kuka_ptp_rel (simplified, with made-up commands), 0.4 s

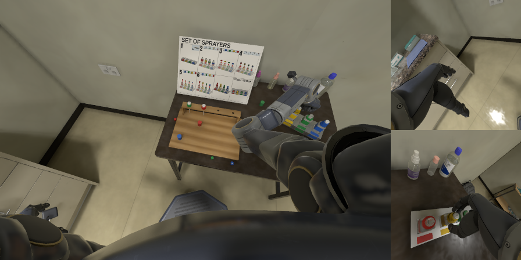R joints 11 43 58 63 -53 -57 30, 436 -611 101, 0 0 -100, 7 -100 0, 34, tips 15 23 124, 24 71 125, 7 73 125, -10 41 62, -22 39 56. L joints 49 -22 32 130 32 -79 -32, 179 430 164, 0 0 -100, -77 -64 0, 96, tips 15 12 123, 21 -106 124, 4 -106 125, -13 -107 122, -28 -104 102. Torso joints 652. Base. Camera 95 -14 744, 46 -10 -88, -21 -98 0

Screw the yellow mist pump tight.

R: PTP_REL {A1 12.21, A2 -5.18, A3 -8.28, A4 3.39, A5 40.47, A6 -4.48, A7 -56.23}
R: GRIP(32.4)
R: SET_middle({middle_x -0.1, middle_y -3.4, middle_z -0.1})
R: SET_ring({ring_x 0.1, ring_y 0.0, ring_z 3.0})
R: SET_little({little_x 0.8, little_y 0.0, little_z 2.5})
L: PTP_REL {A1 -0.03, A2 0.12, A3 0.05, A4 0.10, A5 -0.05, A6 -0.21, A7 0.07}
